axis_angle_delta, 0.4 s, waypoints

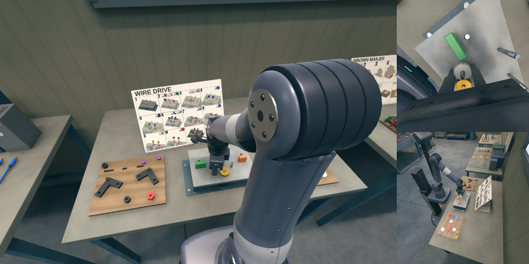R 373 13 89, 0 0 -100, 96 -26 0, 38. Base. Head -10 46. Camera 20 140 677, 69 -12 -72, -17 -99 0

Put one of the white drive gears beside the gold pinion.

position: 0.1 0.0 0.1; gripper: 5.3
base: 0.0 0.0 0.0
